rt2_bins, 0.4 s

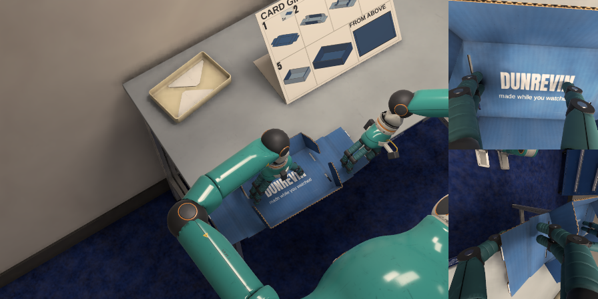R 419 -225 19, 1 55 -83, 1 83 55, 43, tips 0 -31 145, 12 29 146, -12 30 146. L 487 -13 16, 1 0 -100, -2 -100 0, 126, tips 0 75 146, 12 -74 146, -12 -74 146. Base. Camera -219 395 1676, 46 -18 -87, -52 -85 -10

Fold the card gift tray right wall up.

0 127 144 172 115 129 128 168 128 128 128 128 128 128 128 128 128 128 128 128 128 128 128 18 128 128 128 128 128 128 128 128 128 128 128 128
